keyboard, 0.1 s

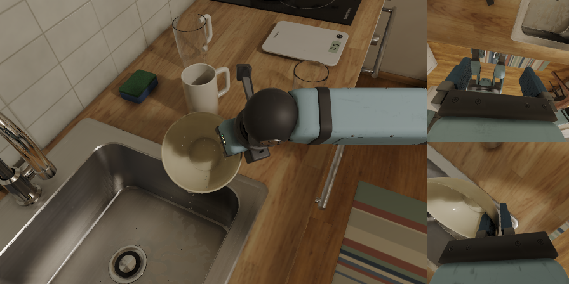R 13 465 380, -25 85 46, 93 8 36, 13. L -202 255 -121, 0 100 0, 45 0 89, 94. Camera 1486, -5 77 63, 100 7 0

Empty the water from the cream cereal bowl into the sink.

R> d16 f1 w6 k4 q1 x13
